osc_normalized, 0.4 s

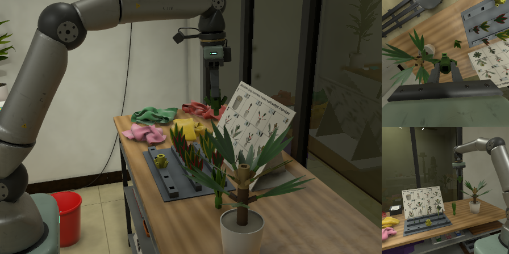R 582 48 400, 3 -7 -100, 32 95 -6, 26. Base. Camera 230 -918 703, 26 89 -37, 96 -29 -2

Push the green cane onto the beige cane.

[0.060, -0.578, 0.029, 0.024, 0.009, -0.129, 1.00, 0.000, 0.000, 0.000]
